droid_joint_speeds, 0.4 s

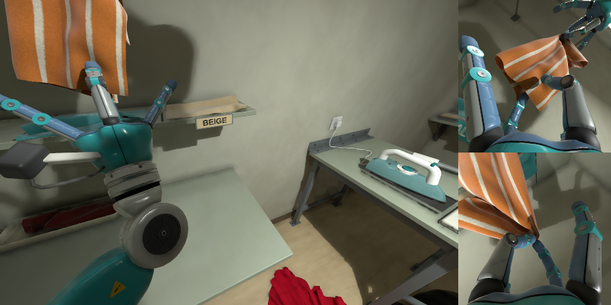R joints 100 29 -51 105 57 -86 64, 467 61 1479, 72 42 -56, 48 28 83, 0, tips 0 -7 121, 76 0 122, 0 4 119, -76 0 122. L joints 9 -5 -41 88 -138 -65 -73, 434 70 1258, 64 19 75, -71 -21 67, 32, tips 0 23 123, 95 0 110, 0 -23 123, -95 0 109. Torso joints 673. Base. Head -18 32. Camera 161 -28 1290, 81 -26 -53, -31 -95 0

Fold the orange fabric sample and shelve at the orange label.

[0.00, 0.00, 0.00, 0.00, 0.00, 0.00, 0.00, 1.00, 0.000, 0.000, 0.000, 0.000, 0.000, 0.000, 0.000, 0.000, 0.000, 0.000, 0.000, 0.000, 0.03, -0.04, -0.01, -0.05, -0.01, -0.01, -0.02, 0.83, 0.000, -0.013, 0.000, -0.002, 0.000, 0.000, 0.000, 0.008, 0.001, 0.002, 0.000, 0.000, 0.000, 0.000, 0.000, 0.000, 0.00, 0.00]
